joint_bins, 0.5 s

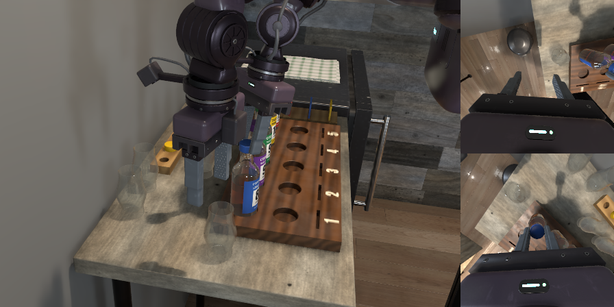R joints 110 -9 -107 83 -64 13 138, 447 163 1025, 14 15 -98, 73 -68 0, 29. L joints 126 60 -127 101 -82 16 111, 474 353 1056, 0 0 -100, -27 -96 0, 66. Torso joints 780. Base. Camera 351 894 1414, 15 -86 -49, -98 -19 4

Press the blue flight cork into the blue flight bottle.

125 127 126 126 130 126 127 0 127 127 128 127 128 128 127 152 128 128 128 128
